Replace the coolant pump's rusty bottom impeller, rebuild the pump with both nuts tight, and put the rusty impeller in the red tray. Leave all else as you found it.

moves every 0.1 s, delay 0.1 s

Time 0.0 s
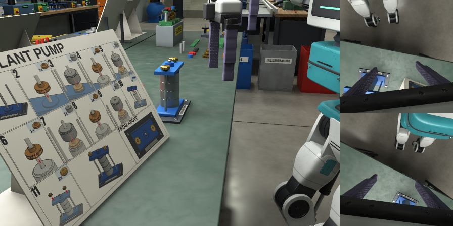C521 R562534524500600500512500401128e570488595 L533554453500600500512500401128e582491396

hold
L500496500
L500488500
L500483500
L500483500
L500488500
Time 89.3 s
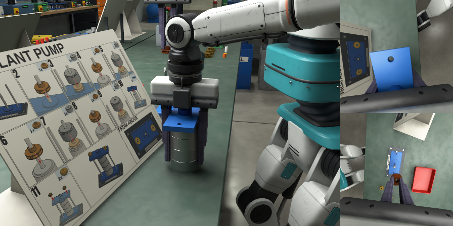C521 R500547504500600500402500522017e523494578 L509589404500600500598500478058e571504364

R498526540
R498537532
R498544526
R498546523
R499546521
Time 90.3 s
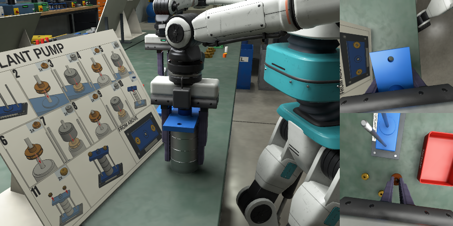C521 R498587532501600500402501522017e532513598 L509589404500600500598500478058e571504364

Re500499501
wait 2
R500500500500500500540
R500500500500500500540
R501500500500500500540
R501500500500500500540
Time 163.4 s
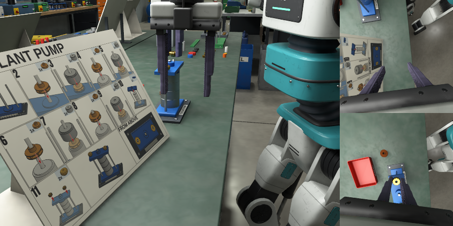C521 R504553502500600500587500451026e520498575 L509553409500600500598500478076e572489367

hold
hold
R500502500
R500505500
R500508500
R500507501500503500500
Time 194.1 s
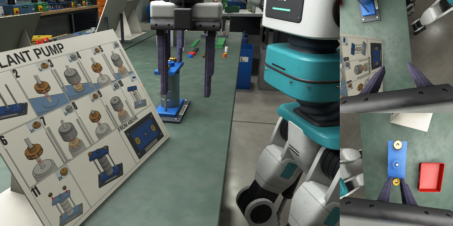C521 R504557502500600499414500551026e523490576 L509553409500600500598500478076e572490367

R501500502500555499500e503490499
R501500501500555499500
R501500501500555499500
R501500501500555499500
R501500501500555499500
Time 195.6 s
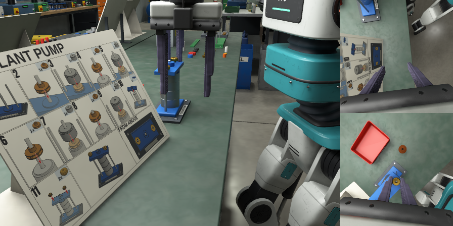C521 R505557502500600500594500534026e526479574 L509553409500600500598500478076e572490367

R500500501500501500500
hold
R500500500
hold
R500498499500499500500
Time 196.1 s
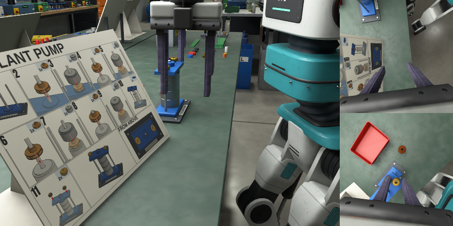C521 R505557503500600500594500533038e527479574 L509553409500600500598500478076e572490367

R500492500500495500500
R500485501500489500500
R498481507500482500500
R496482516500477501500
R493492530500475500500
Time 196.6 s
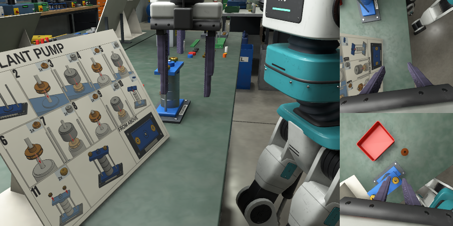C521 R504549506500600500583500556038e528479577 L509553409500600500598500478076e572490367

R491505541500475500500
R490519542500475500500e510517532
R492530536501475500500
R494540526501475500500
R496546518500475500500
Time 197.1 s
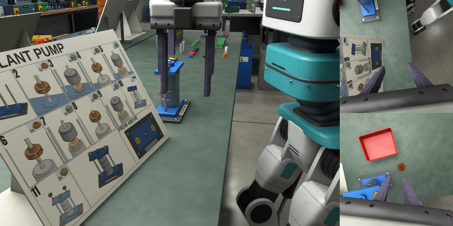C521 R499561525500600500548500588038e532489593 L509553409500600500598500478076e572490367

R497547514500474500500
R497544513500475501500
R498534510500480501500
R498521507500486501500e501506503
R499510504500493500500
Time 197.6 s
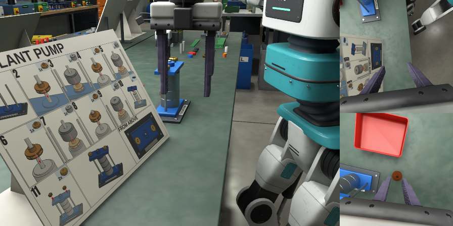C521 R498582532500600500509500600038e533499597 L509553409500600500598500478076e572490367

hold
hold
hold
R500507500
R500515500
R500518499
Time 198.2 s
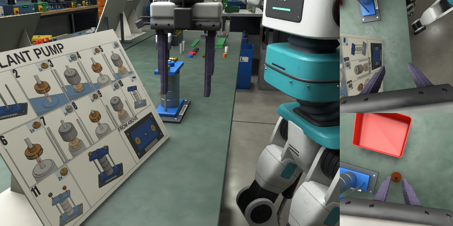C521 R498584532500600500507500600038e532500596 L509553409500600500598500478076e572490367

R500516499
R500509500
hold
hold
R500500500500500500462
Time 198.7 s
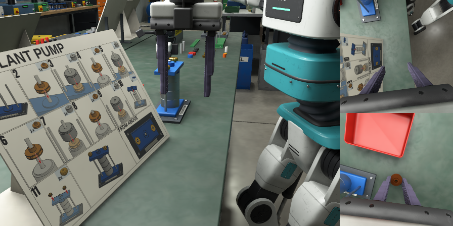C521 R498590532500600500507500600038e531502596 L509553409500600500598500478076e572490367

hold
hold
hold
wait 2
R500499500
R500493500
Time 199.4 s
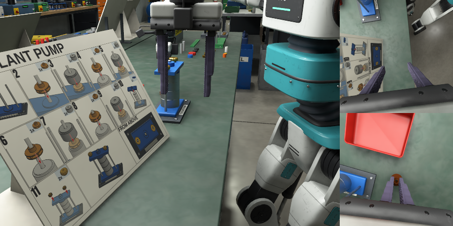C521 R498590532500600500507500600017e531502596 L509553409500600500598500478076e572490367

R498485499
R489478496
R478474492
R467480488
R459488485
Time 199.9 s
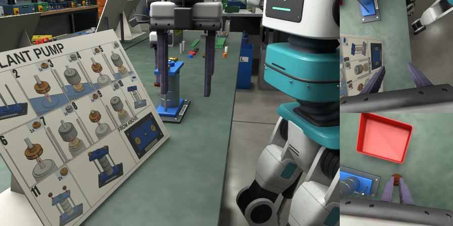C521 R489579529501600500507500600017e528498591 L509553409500600500598500478076e572490367

R456495484e481498467
R455498484
R456499485
R459499486
R468499489
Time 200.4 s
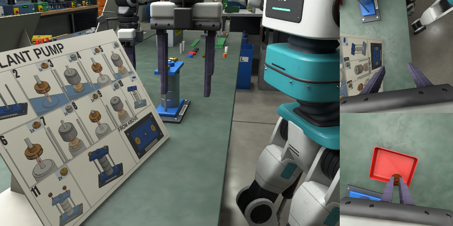C521 R465577520502600500507500600017e519500571 L509553409500600500598500478076e572490367

R479499493
R490500497
hold
R500500500500500501500
hold
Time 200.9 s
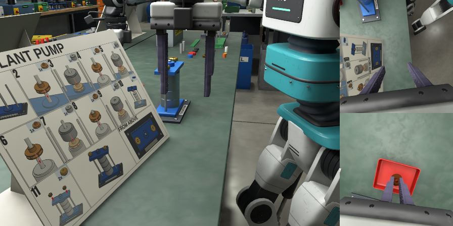C521 R460577518500600500507500600017e517501566 L509553409500600500598500478076e572490367

hold
hold
R500506500
R500513500
R500519500
R500520500
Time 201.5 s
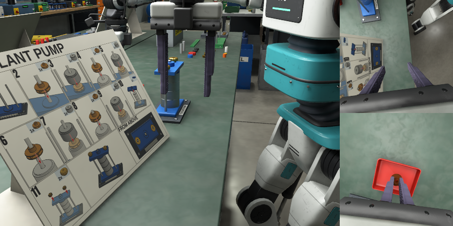C521 R460581518500600500507500600017e517503566 L509553409500600500598500478076e572490367

R500519500
R499514500
R500508500
hold
hold
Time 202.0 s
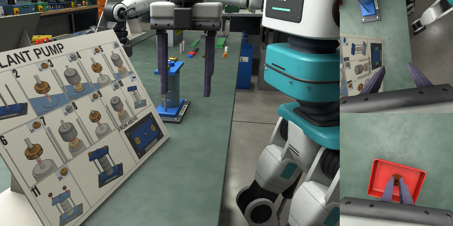C521 R460589518500600500507500600017e516507566 L509553409500600500598500478076e572490367

hold
R500500501500500500516
hold
R500500500
hold
hold
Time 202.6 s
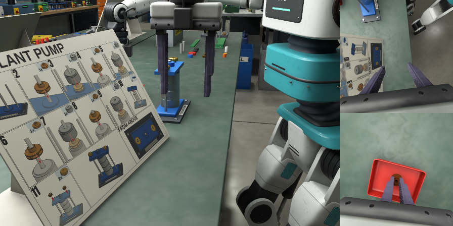C521 R460589518500600500507500600023e516507566 L509553409500600500598500478076e572490367

hold
R500496500
R500489500
R500479500
R501471500
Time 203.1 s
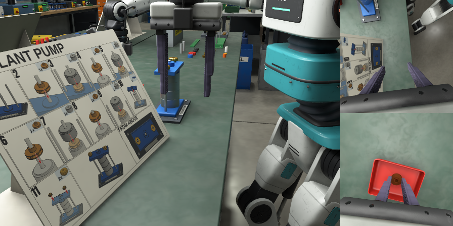C521 R460585518500600500507500600033e517504566 L509553409500600500598500478076e572490367

R508466499
R517462497
R524460495e509473511
R528460495e509475511
R525466496
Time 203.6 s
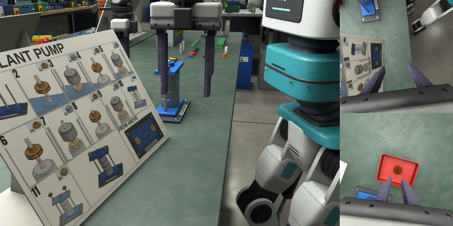C521 R468565517499600500507500600033e521492572 L509553409500600500598500478076e572490367

R517477497
R510488498
R504495499
R501499500
hold
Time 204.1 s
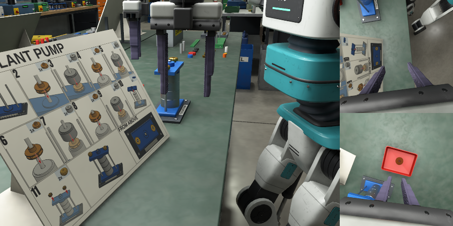C521 R475556515500600500507500600033e522489574 L509553409500600500598500478076e572490367

hold
hold
hold
hold
hold
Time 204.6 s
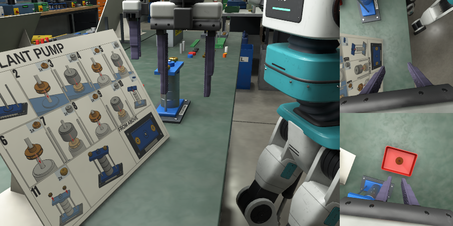C521 R475556516500600500507500600033e522489574 L509553409500600500598500478076e572490367

hold
hold
hold
hold
hold
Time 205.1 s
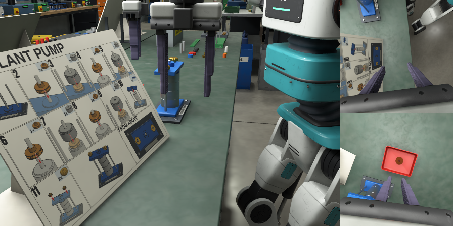C521 R475556516500600500507500600033e522489574 L509553409500600500598500478076e572490367

done
